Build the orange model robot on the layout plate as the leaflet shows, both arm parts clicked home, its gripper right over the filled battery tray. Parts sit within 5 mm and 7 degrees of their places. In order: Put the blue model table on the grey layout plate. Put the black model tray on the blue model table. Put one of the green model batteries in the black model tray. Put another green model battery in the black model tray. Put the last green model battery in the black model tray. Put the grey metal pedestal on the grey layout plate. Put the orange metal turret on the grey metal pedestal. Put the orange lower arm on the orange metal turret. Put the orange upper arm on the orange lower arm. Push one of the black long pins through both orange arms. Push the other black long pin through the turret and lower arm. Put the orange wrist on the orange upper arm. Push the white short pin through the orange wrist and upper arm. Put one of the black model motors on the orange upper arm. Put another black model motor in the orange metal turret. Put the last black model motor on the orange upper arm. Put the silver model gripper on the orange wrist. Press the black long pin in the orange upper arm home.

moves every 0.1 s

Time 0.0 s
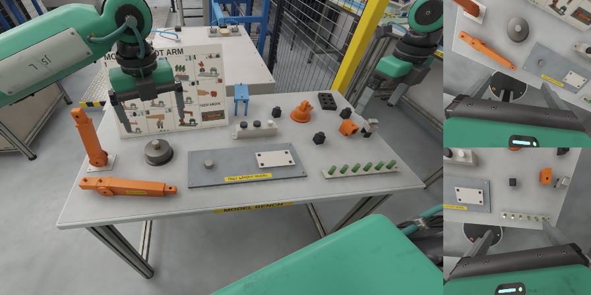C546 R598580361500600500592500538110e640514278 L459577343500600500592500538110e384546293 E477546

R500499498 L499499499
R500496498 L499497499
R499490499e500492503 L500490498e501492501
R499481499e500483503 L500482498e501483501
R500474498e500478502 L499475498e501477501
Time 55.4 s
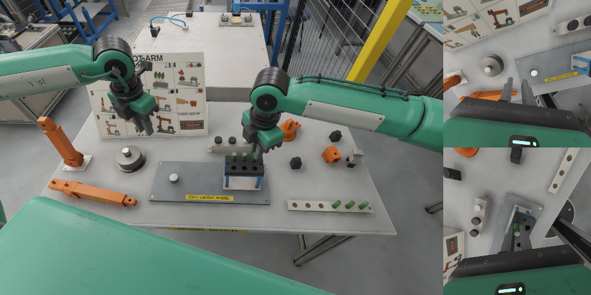C552 R522619336500600500547500412012e608564302 L443609350501600500589500454020e358554312 E517552

R500506499
R500504499
hold
R501500499
hold
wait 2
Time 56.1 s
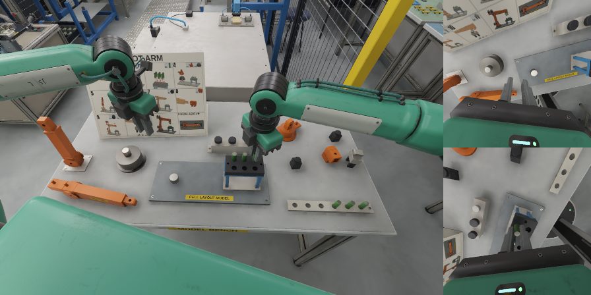C552 R522621336500600500547500412012e608566302 L443609350501600500589500454020e358554312 E517552

R500502498
R500503498
R500503498
R501502499500500500514
R501501499500500500507
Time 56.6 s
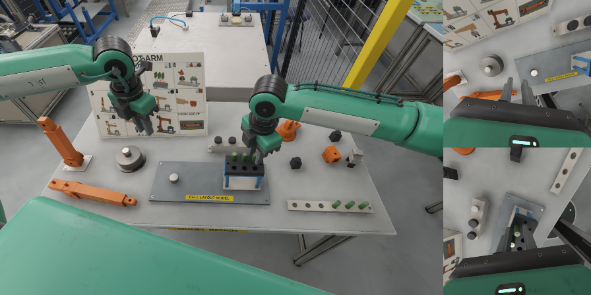C552 R522623336500600500547500412026e608566302 L443609350501600500589500454020e358554312 E517552

R501499499
R500491499
R501484499
R504483498
R510486497501500500507
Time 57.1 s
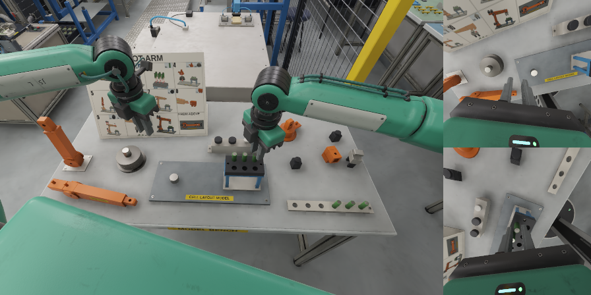C552 R523618336500600500547500412019e609564302 L443609350501600500589500454020e358554312 E517552

R522491494501499499500
R533495492500498498500
R544499489500497497500e530495479
R549503486501496497500e535496473
R550510483503494496500e535499470
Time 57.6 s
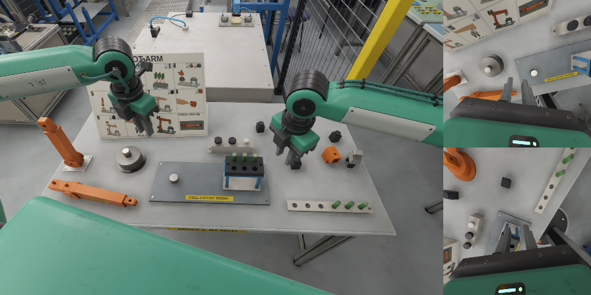C552 R543618331504600502552499414026e623562292 L443610350501600500589500454020e358554312 E517552

R547515481503492497500e534504467
R544517479502492498500e532505465
R543519478500493499500e533507461
R544520477499495501500e532506457
R544521477499496502500
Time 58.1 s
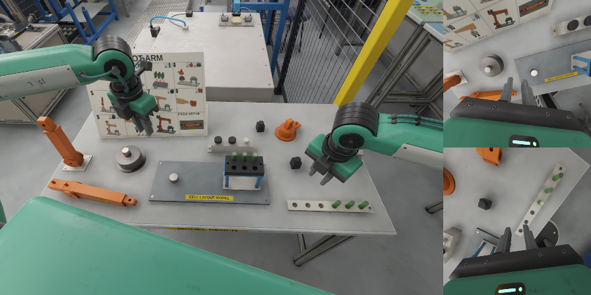C552 R566627320505600504562500421026e641564272 L443609350501600500589500454020e358554312 E517552

R541520479498496502500
R537520481498496502500
R530517485498496502500
R522515488498497502500
R513512492498498501500
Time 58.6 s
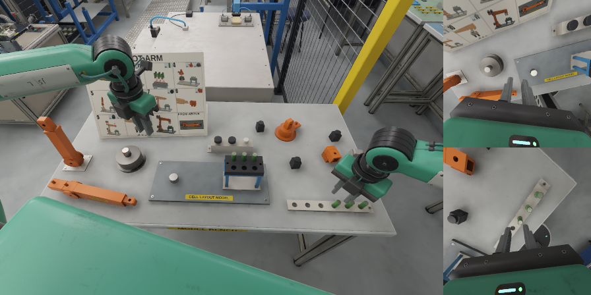C552 R582637312501600501567500426026e650567252 L443609350501600500589500454020e358554312 E517552

R507510495499498501500
R502506498
R500503499
R500501499
hold
hold
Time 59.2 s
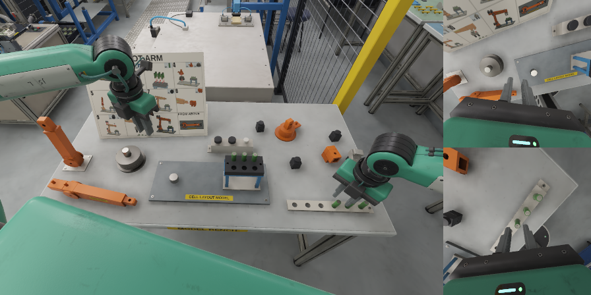C552 R583640312500600500568500427026e651568250 L443609350500600500589500454020e358554312 E517552

R501508499499500500500
R501516499
R500518499e498504504
R500514499
R500509499
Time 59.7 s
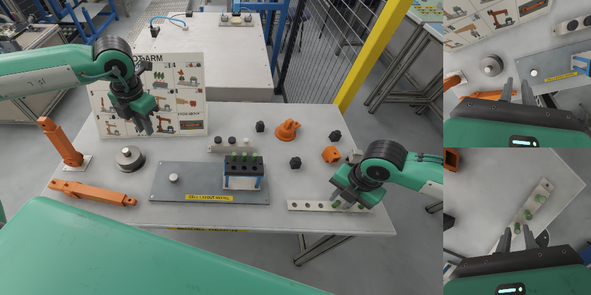C552 R583647312500600499568499427026e650570251 L443609350500600500589500454020e358554312 E517552

R499505498
R500502499
hold
hold
R500499499500500500473
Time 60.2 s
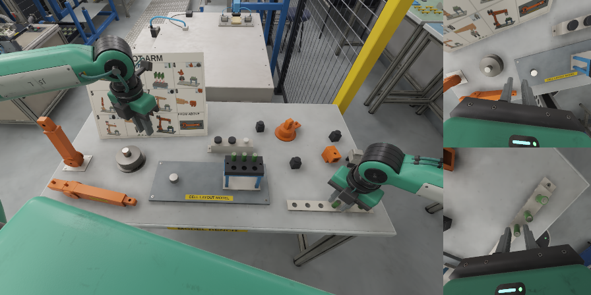C552 R583648312500600499568500427026e650571251 L443609350500600500589500454020e358554312 E517552

hold
hold
hold
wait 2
R499490499
R497479499500499500500
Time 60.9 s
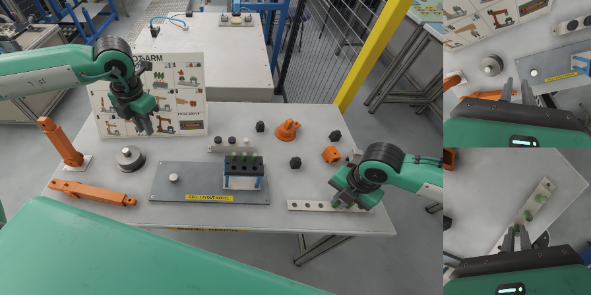C552 R583647312500600499568499427012e650570251 L443609350500600500589500454020e358554312 E517552

R490469501500498500500
R481464503500496500500
R468465504500496500500
R458468505500497500500e484489537
R452470506500497500500
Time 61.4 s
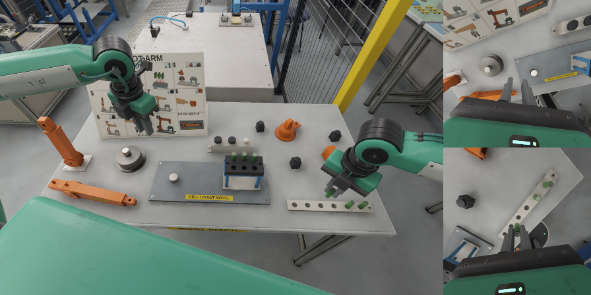C552 R570630314500600500572500431012e646565261 L443609350500600500589500454020e358554312 E517552

R451472506500497500500
R450474506500496500500
R450476507500495500500
R449480511500495500500e463492544
R447485514500496500500e459493543
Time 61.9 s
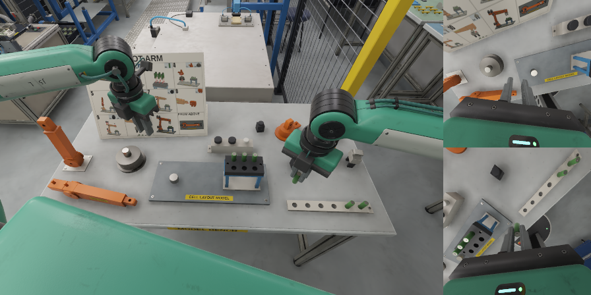C552 R544617318501600499577499436012e630561285 L443609350500600500589500454020e358554312 E517552

R447489515501496501500e457495539
R448492513501496501500e455497535
R450493513500496501500
R452494513500496501500
R459498511500496501500
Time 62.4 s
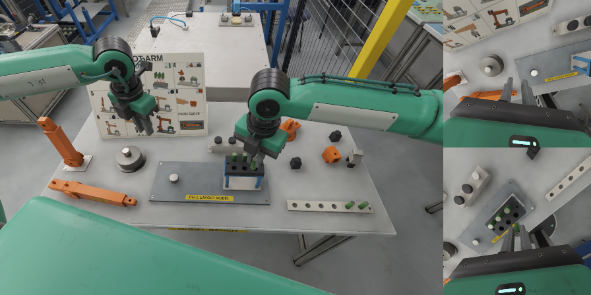C552 R516613326500600499582499442012e606559304 L443610350500600500589500454020e358554312 E517552

R468500509501496500500
R481504506501496500500
R490507502501496501500
R497507499
R500504498
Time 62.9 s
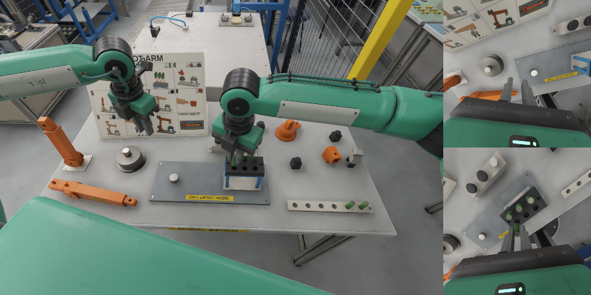C552 R506615329500600500585500448012e597561308 L443610350500600500589500454020e358554312 E517552

R501502499
hold
hold
hold
R501504499499500500500
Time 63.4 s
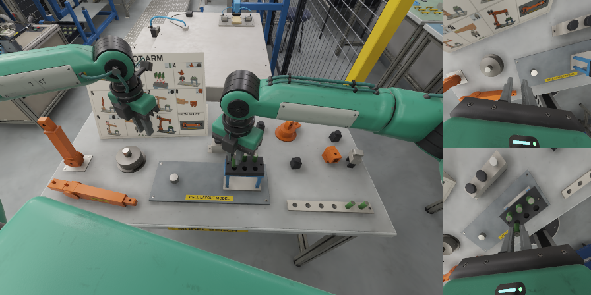C552 R506616330500600500585500448012e597561308 L443610350501600500589500454020e358554312 E517552

R502509499
R502510498
R501508498
R500507498
R500505499
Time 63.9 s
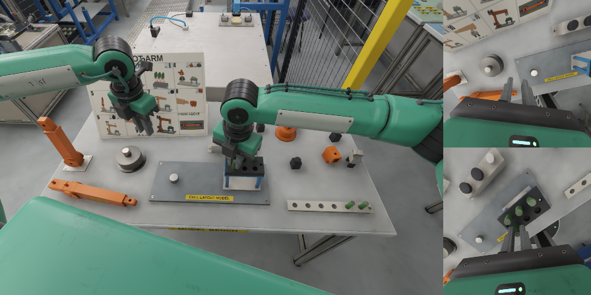C552 R506621329500600499585500448012e597564308 L443610350501600500589500454020e358554312 E517552

hold
R501500499
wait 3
R501501499
R501503499
R501503498
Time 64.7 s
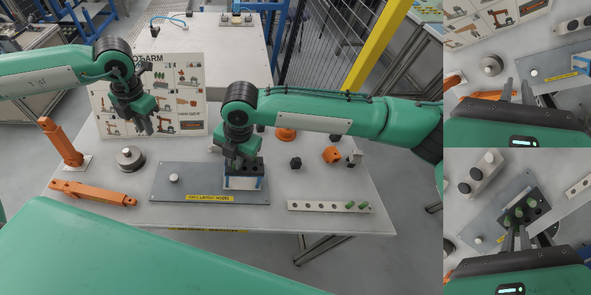C552 R506623330500600499585500448012e597565308 L443610350501600500589500454020e358554312 E517552

R501501498500500500514
R500500498500500500507
Re498498501
hold
R501498499
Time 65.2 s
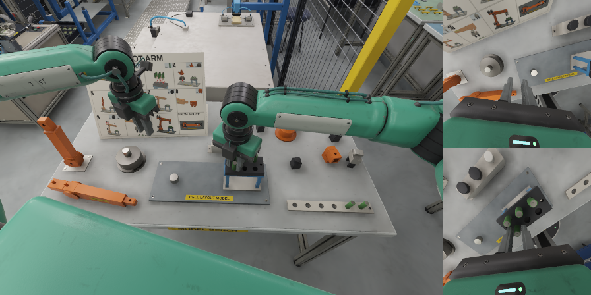C552 R506623329500600499585499448019e597565308 L443610350501600500589500454020e358554312 E517552

R501491499
R502483499
R506482497500499500500
R513485495500498500507
R526490491500496500500
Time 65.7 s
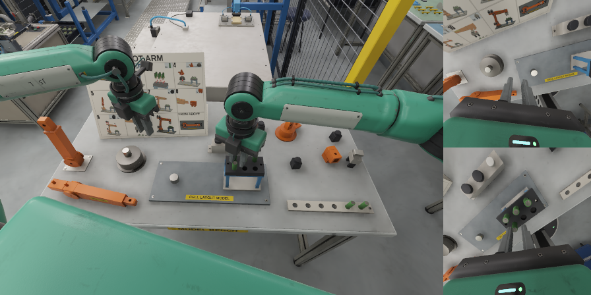C552 R509617329500600499586499449025e600561307 L443610350501600500589500454020e358554312 E517552

R539494486500495500500
R548498483500495499500e544496476
R553501482500494499500e546495471
R554503483500492499500
R554504483500491500500
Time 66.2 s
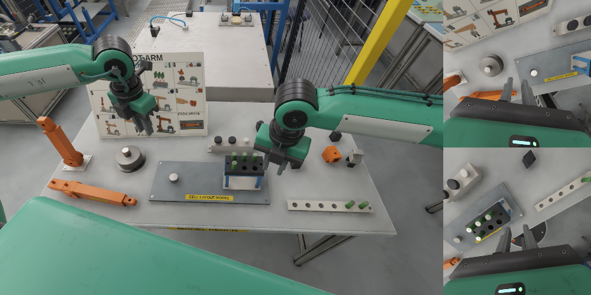C552 R533616321501600499591499459026e622559293 L443609350501600500589500454020e358553312 E517552

R554506484500489500500
R554509485499487500500
R552514489499485500500
R552519493500485500500e530504457
R553520494501487500500e528501455
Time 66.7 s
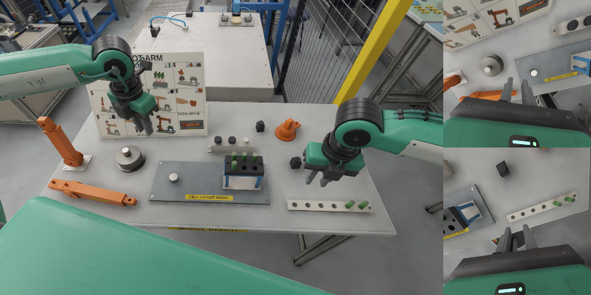C552 R561622315500600499598500482026e642562270 L443609350501600500589500454020e358554312 E517552

R554520493500490500500
R552519492500493500500
R549518492501496500500
R541518494501497499500
R532516496500498499500
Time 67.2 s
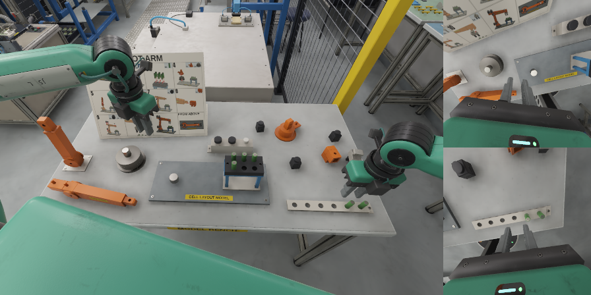C552 R587633312500600500600500495026e653564247 L443609350501600500589500454020e358554312 E517552

R520514498500498500500
R511512498
R504509498
R500505499
R499503499
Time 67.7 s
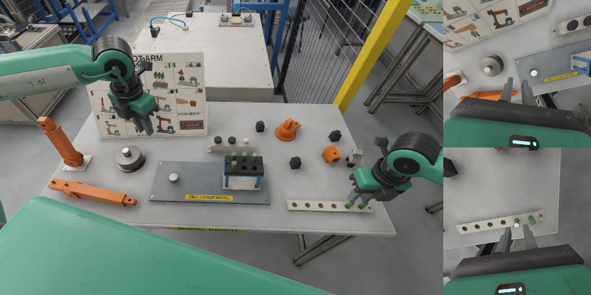C552 R593639311500600500600500496026e654565243 L443609350500600500589500454020e358554312 E517552

hold
hold
hold
R500508499
R500517499e498503505
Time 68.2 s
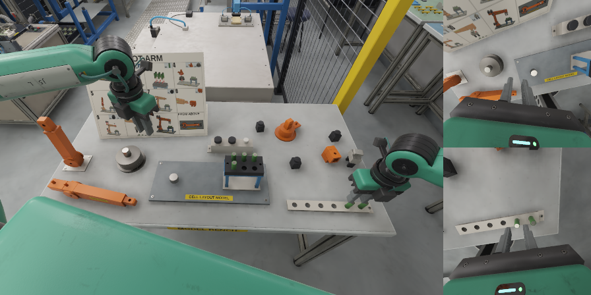C552 R593641311500600500600500496026e654566243 L443609350500600500589500454020e358554312 E517552

R500520500500500499500e498505506
R500516501
R500511499
R501506498
hold
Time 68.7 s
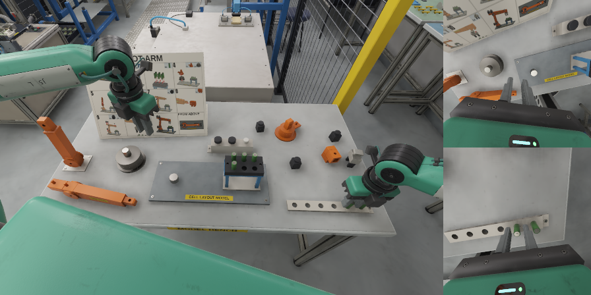C552 R593649311501600500600499496026e653569244 L443609350500600500589500454020e358554312 E517552

hold
R500499499501500500473
hold
hold
hold
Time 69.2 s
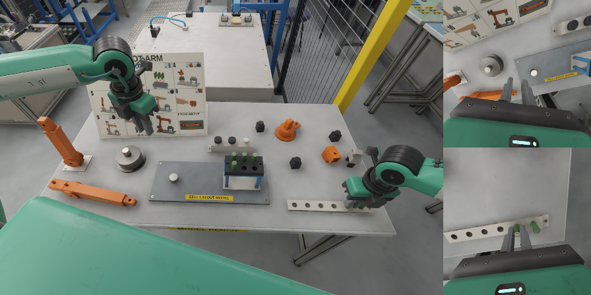C552 R593649311500600501600500496012e653569244 L443609350500600500589500454020e358554312 E517552

hold
hold
R500492499
R498485500
R493482501
R485481503499500501500
